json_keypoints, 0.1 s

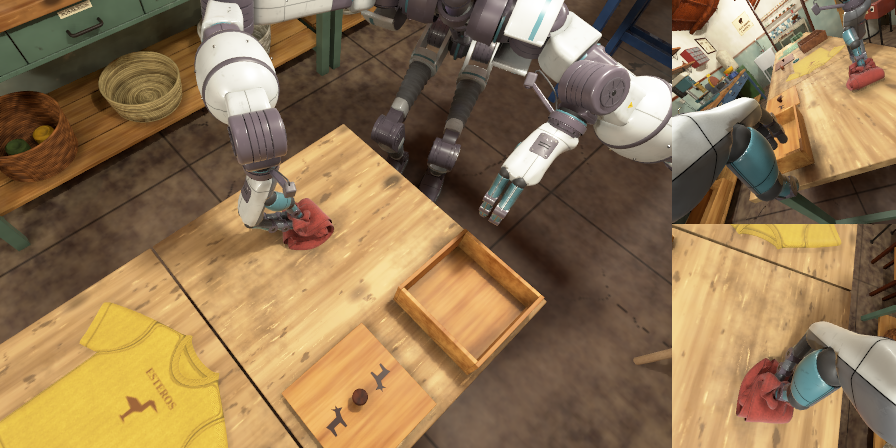R 872 -105 53, -42 39 -82, 61 -55 -57, 0, tips 19 43 154, 32 62 154, 6 65 154. L 683 270 138, 17 -4 -98, -96 21 -17, 60, tips 21 -18 153, 30 -98 154, 5 -98 154. Camera 1263 168 855, -46 -19 -87, -45 89 4
{"right": {"points": [922.3, -151.5, 151.4, 865.4, -99.3, 59.0, 877.8, -110.4, 47.3], "thumb": [19.3, 42.7, 153.7], "index": [32.0, 62.4, 154.0], "middle": [5.7, 64.5, 154.3]}, "left": {"points": [662.8, 274.9, 256.1, 645.0, 278.6, 131.0, 721.6, 262.2, 144.9], "thumb": [21.4, -18.3, 152.8], "index": [30.0, -98.4, 154.3], "middle": [5.5, -97.9, 154.1]}}

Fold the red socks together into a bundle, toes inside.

{"right": {"points": [926.4, -154.4, 151.4, 868.9, -101.7, 59.5, 882.4, -113.8, 46.8], "thumb": [21.4, 40.7, 152.7], "index": [30.0, 76.4, 155.0], "middle": [5.7, 76.5, 154.3]}, "left": {"points": [662.7, 274.7, 256.2, 644.8, 278.5, 131.0, 721.7, 262.0, 145.0], "thumb": [21.3, -18.4, 152.9], "index": [29.9, -98.5, 154.2], "middle": [5.5, -98.0, 154.0]}}
